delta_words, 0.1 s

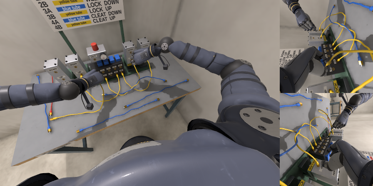R -26 413 493, -36 71 61, -86 1 -52, 13, tips 15 27 124, 15 66 125, 6 44 74, -10 40 66, -21 39 59. L -257 445 367, -37 71 60, -81 7 -58, 1, tips 15 -36 123, 16 -58 124, 7 -45 63, -10 -43 56, -22 -42 51. Base. Camera 602, 0 85 53, 100 0 0

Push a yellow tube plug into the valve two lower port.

R down 1 tipaway 0 open 1t500500500i500500500m500500500r500500500l500500500 L right 24 down 10 away 15 tipnear 1 cw 4 tipleft 1 close 1t501486495i502513495m500500500r499500500l501501500 B500500500
